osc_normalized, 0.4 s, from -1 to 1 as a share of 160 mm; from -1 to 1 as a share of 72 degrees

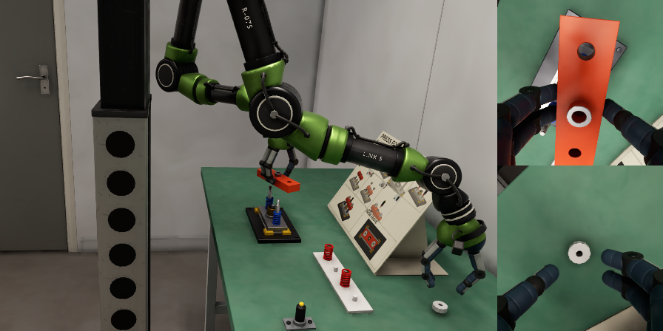R 562 -390 874, -4 3 -100, -84 54 5, 41, tips 0 -29 146, 12 28 147, -12 29 147. L 302 73 943, -3 0 -100, 91 42 -3, 36, tips 0 27 145, 12 -26 147, -12 -27 147. Base. Camera -16 -1132 1366, 18 94 -30, 98 -17 7

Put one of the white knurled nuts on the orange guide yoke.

[0.000, 0.000, 0.000, 0.000, 0.000, 0.000, 0.35, 0.000, 0.000, 0.000, 0.000, 0.000, 0.000, 0.000, 0.000, 0.000, -0.062, -0.124, 0.027, -0.005, -0.002, -0.237, 0.65, 0.000, 0.000, 0.000, 0.000, 0.000, 0.000, 0.000, 0.000, 0.000, 0.000, 0.000, 0.000]
